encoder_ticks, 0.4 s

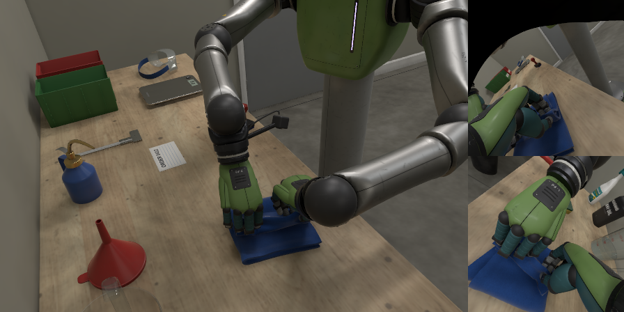R joints 80 -5 -87 48 82 -61 -3, 621 142 942, -12 -17 -98, 53 82 -21, 5, tips 15 41 122, 21 61 125, 4 61 125, -12 56 121, -28 57 109. L joints 59 33 -50 60 106 -105 -98, 547 215 942, -12 -18 -98, 53 82 -21, 5, tips 16 -41 123, 21 -61 125, 4 -60 125, -13 -56 122, -27 -57 109. Camera 987 522 1476, -55 -61 -58, -70 71 -9
2957,1986,1055,2598,2977,1351,2009,5,15,41,122,21,61,125,4,61,125,-12,56,121,-28,57,109,2721,2424,1479,2726,3255,849,936,5,16,-41,123,21,-61,125,4,-60,125,-13,-56,122,-27,-57,109

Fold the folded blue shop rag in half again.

2951,1969,1056,2566,2976,1357,1993,0,17,56,116,20,50,122,4,56,123,-12,56,121,-28,57,110,2721,2422,1477,2712,3250,848,925,0,17,-55,117,21,-51,122,4,-56,123,-12,-53,121,-27,-57,109
